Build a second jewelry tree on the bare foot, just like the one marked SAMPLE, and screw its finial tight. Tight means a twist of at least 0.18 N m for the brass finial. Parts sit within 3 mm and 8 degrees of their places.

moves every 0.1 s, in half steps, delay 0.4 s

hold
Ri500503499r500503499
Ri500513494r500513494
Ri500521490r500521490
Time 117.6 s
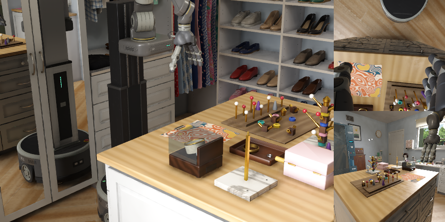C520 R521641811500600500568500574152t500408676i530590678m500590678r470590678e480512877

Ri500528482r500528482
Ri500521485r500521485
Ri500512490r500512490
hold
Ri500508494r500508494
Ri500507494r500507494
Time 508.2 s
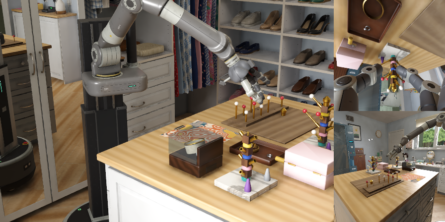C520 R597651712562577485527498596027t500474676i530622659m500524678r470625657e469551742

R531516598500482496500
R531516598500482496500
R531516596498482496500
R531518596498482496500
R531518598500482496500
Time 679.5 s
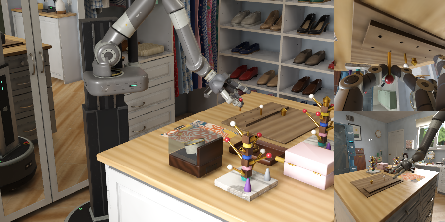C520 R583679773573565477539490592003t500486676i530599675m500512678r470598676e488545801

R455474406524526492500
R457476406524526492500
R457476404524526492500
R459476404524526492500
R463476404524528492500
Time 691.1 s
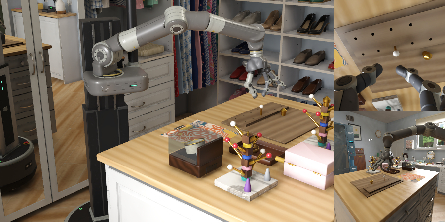C520 R612673782509598484589500546027t500473676i530624657m500524678r470625657e514584769

hold
hold
hold
hold
R500514500
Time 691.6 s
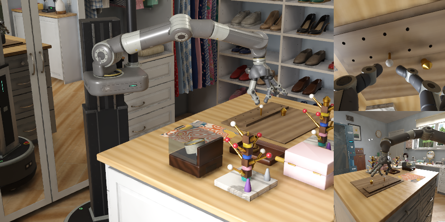C520 R614679784508598485588500547027t500473676i530624657m500524678r470625657e516588769

R500530500
R500542500
R500544500
R498536500
R500522500
R500510500
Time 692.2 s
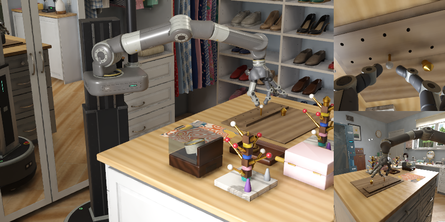C520 R614685784508598485588500547027t500473676i530624657m500524678r470625657e516591769

hold
hold
Rt500504500m500496500
Rt500505500m500495500
Rm500495500
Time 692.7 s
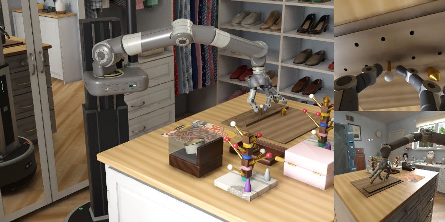C520 R614691784508598485588500547027t500473676i530624657m500524678r470625657e517593769

Rt500505500m500495500
Rt500505500m500495500
Rt500505500m500495500
Rt500505500m500495500
Rt500505500m500495500
Rt500505500m500495500
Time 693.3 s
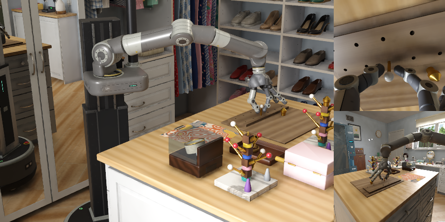C520 R614691784508598485588500547015t500480676i530624657m500518678r470625657e517593769

Rt500505500m500495500
Rt500502499i500499501m500496498
Rt500504498i500496504m500491496r500496503
R498498498t500505497i500493506m500489495r500491507
R498488498i500492506
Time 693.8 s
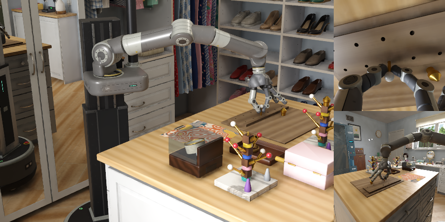C520 R614691784508598485588500547005t500485676i530624657m500513679r470625657e517593769

R500476500t500507497i500492506m500489495r500492506
R500468500i500492506m500489496r500492506
R500464500i500492505r500492505
R498476500i500492505r500492505
Ri500492505r500492505
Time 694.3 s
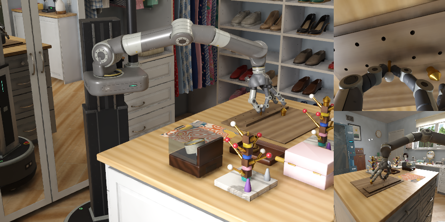C520 R614689784508598485588500547003t500485676i530617663m500512678r470617663e517592769

Ri500492505r500492505
Ri500492505r500492505
R500498502i500491504r500492504
R496488508502500500500
R492474518504500500500i500495502
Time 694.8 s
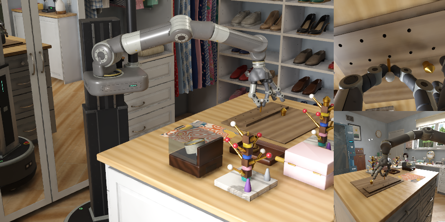C520 R614683784508598485588500547003t500485676i530606670m500512678r470606671e516589769

R486458534506502500500r500497501e490476498
R480448552508504502500e486472500
R476442564510504502500
R472438572512504502500
R472438574514504502500
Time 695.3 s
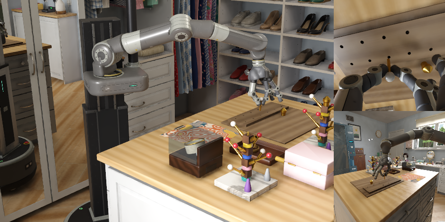C520 R612678788508599488588498547003t500485676i530595676m500512678r470596676e515586769

R472438574516504502500
R472438574516504502500
R470438576514504502500e486474504
R470438578514506502500
R472440574514506502500
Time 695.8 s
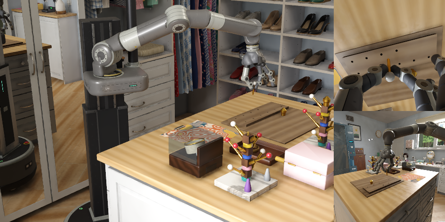C520 R605662808507600499590494543003t500485676i530595676m500512678r470595676e510576771

R472438574516504502500
R472440576516504502500
R472440576514504502500
R472442574512504502500e492486512
R474446564512504502500e492486510
